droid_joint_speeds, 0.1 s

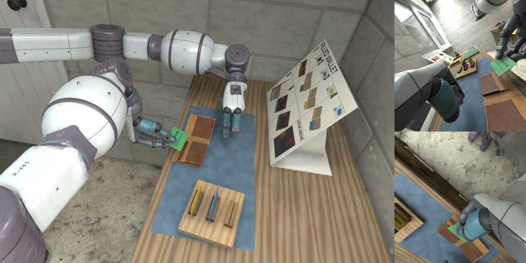R joints 128 15 -93 104 -114 84 92, 757 125 71, 89 2 -46, -46 5 -88, 0, tips 22 51 153, 29 66 154, 6 67 154. L joints 118 30 -79 43 137 -80 -81, 940 179 57, -3 -34 -94, -2 94 -34, 0, tips 30 -54 100, 26 -60 154, 8 -54 94. Torso joints 279. Base. Camera 817 -443 632, 3 74 -67, 100 1 5

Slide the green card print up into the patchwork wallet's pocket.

[0.00, 0.01, 0.00, 0.01, 0.00, 0.00, 0.01, 1.00, 0.000, 0.000, 0.000, 0.000, 0.000, 0.000, 0.000, 0.000, 0.000, 0.00, 0.00, 0.00, 0.00, 0.00, 0.00, 0.00, 1.00, 0.000, 0.000, 0.000, 0.000, 0.000, 0.000, 0.000, 0.000, 0.000, 0.000, 0.000, 0.000, 0.00]
